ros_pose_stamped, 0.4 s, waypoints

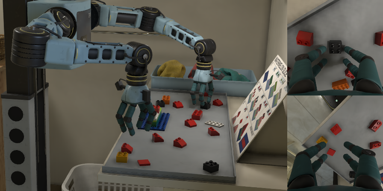R 361 -340 100, 0 0 -100, 64 77 0, 42, tips 18 -30 131, 19 29 131, -19 30 131, -19 -29 131. L 549 237 38, 0 0 -100, -42 -91 0, 42, tips 18 29 131, 19 -29 131, -19 -29 131, -19 29 131. Base. Camera 552 -1675 559, -12 96 -26, 99 13 3
right_pose: {position: {x: 0.3608, y: -0.3402, z: 0.0998}, orientation: {x: 0.341, y: 0.940, z: 0.002, w: 0.001}}
right_gripper: {position: 0.0421}
right_thumb: {thumb_x: 0.0185, thumb_y: -0.0295, thumb_z: 0.1308}
right_index: {index_x: 0.0186, index_y: 0.0288, index_z: 0.1307}
right_middle: {middle_x: -0.0186, middle_y: 0.0296, middle_z: 0.1310}
right_ring: {ring_x: -0.0186, ring_y: -0.0291, ring_z: 0.1313}
left_pose: {position: {x: 0.5490, y: 0.2366, z: 0.0379}, orientation: {x: 0.977, y: -0.213, z: -0.001, w: 0.000}}
left_gripper: {position: 0.0417}
left_thumb: {thumb_x: 0.0184, thumb_y: 0.0288, thumb_z: 0.1308}
left_index: {index_x: 0.0186, index_y: -0.0290, index_z: 0.1310}
left_middle: {middle_x: -0.0186, middle_y: -0.0289, middle_z: 0.1309}
left_ring: {ring_x: -0.0186, ring_y: 0.0289, ring_z: 0.1309}
base: {forward: 0.0000, left: 0.0000, turn_left: 0.000}

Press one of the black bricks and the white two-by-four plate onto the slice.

right_pose: {position: {x: 0.3609, y: -0.3401, z: 0.0997}, orientation: {x: 0.341, y: 0.940, z: 0.002, w: 0.001}}
right_gripper: {position: 0.0424}
right_thumb: {thumb_x: 0.0184, thumb_y: -0.0302, thumb_z: 0.1307}
right_index: {index_x: 0.0186, index_y: 0.0296, index_z: 0.1306}
right_middle: {middle_x: -0.0186, middle_y: 0.0293, middle_z: 0.1310}
right_ring: {ring_x: -0.0186, ring_y: -0.0295, ring_z: 0.1312}
left_pose: {position: {x: 0.5491, y: 0.2359, z: 0.0222}, orientation: {x: 0.977, y: -0.213, z: 0.000, w: 0.000}}
left_gripper: {position: 0.0415}
left_index: {index_x: 0.0186, index_y: -0.0288, index_z: 0.1310}
left_middle: {middle_x: -0.0186, middle_y: -0.0290, middle_z: 0.1305}
left_ring: {ring_x: -0.0186, ring_y: 0.0289, ring_z: 0.1307}
base: {forward: -0.0001, left: 0.0000, turn_left: 0.000}
